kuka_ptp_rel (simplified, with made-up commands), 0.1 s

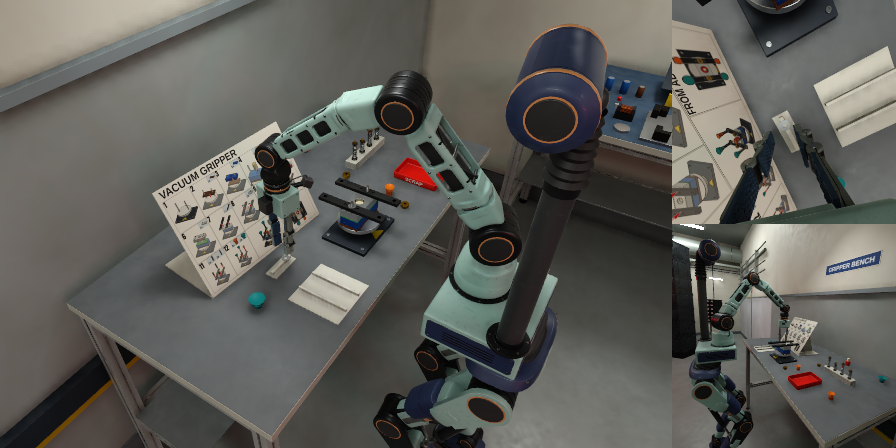R joints -25 32 -15 98 10 52 -72, 523 122 923, -1 0 -100, -98 21 1, 36. Torso joints 329. Base. Camera -143 887 1857, 41 -63 -65, -84 -55 0

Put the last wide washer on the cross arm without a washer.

PTP_REL {A1 0.12, A2 0.50, A3 0.19, A4 0.04, A5 0.09, A6 -0.55, A7 -0.19}
